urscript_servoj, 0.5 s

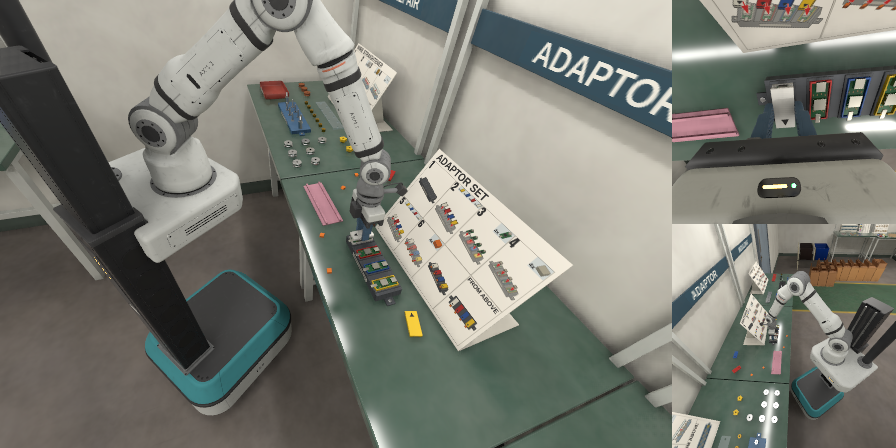R joints 62 43 110 0 27 -27, 297 -441 858, 0 0 -100, -57 -82 0, 29. Torso joints 555. Base. Camera -263 -694 1480, 61 37 -70, 58 -81 7
servoj([1.0770, 0.7448, 1.9254, 0.0044, 0.4720, -0.4747])
rq_move(187)
set_torso([0.555])
set_base([0.000, 0.000, 0.0000])

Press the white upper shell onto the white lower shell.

servoj([1.0792, 0.7554, 1.9246, 0.0032, 0.4622, -0.4738])
rq_move(255)
set_base([0.000, 0.000, -0.0001])
